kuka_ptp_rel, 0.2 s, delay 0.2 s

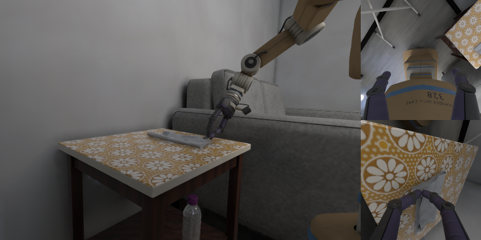R joints 100 122 -126 100 -30 23 28, 215 -557 529, 53 29 -80, 57 57 59, 0, tips 0 -6 147, 0 9 148. L joints 169 -11 -104 82 -66 70 -80, 284 -10 919, 0 0 -100, 0 -100 0, 126, tips 0 75 146, 0 -74 147. Torso joints 209. Camera 386 98 650, -9 -99 -11, -100 9 3

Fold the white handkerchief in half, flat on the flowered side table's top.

R: PTP_REL {A1 -1.22, A2 -0.27, A3 1.26, A4 2.39, A5 -0.81, A6 -3.98, A7 0.58}
